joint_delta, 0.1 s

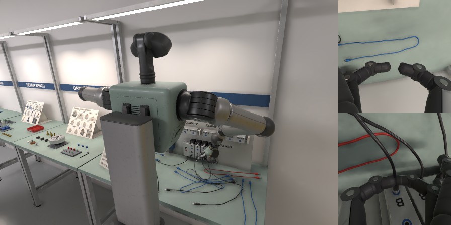R joints 59 44 -93 97 -45 -22 35, 509 -137 52, 22 27 -94, -12 96 25, 0, tips 0 -7 128, 23 77 145, 0 4 130, -23 78 145. L joints 84 79 -97 98 -74 -3 -2, 457 500 203, 6 -3 -100, 34 94 0, 11, tips 0 15 129, 23 -101 130, 0 -14 131, -23 -101 130. Torso joints 922. Base. Camera -594 -458 793, 83 47 -31, 48 -88 -5

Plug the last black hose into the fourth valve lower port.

R505489504483498506499500t500511493i500501500m500481486r500500500 L500498500497500501499501t500501500i500498499m500500500r500498499 B500500500
